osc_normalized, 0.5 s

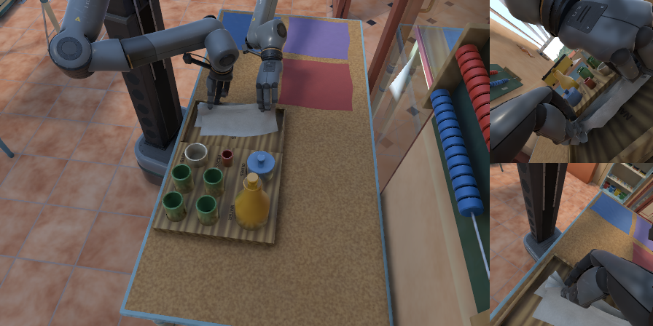R 346 -274 78, -2 -41 -91, -28 88 -38, 0, tips 22 37 124, 24 53 123, 6 50 120, -13 40 66. L 503 -229 82, 22 -34 -92, -19 90 -38, 0, tips 23 -38 124, 24 -54 123, 6 -50 120, -13 -41 67. Base. Camera 736 -952 836, -22 54 -81, 92 39 0

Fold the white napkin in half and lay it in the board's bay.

[-0.029, 0.037, 0.212, 0.216, 0.134, -0.038, 1.00, 0.000, 0.000, 0.000, 0.000, 0.000, 0.000, 0.000, 0.000, 0.000, 0.000, 0.000, 0.000, -0.029, 0.055, 0.208, 0.248, -0.018, 0.033, 1.00, 0.000, 0.000, 0.000, 0.000, 0.000, 0.000, 0.000, 0.000, 0.000, 0.000, 0.000, 0.000, 0.000, 0.000, 0.000]
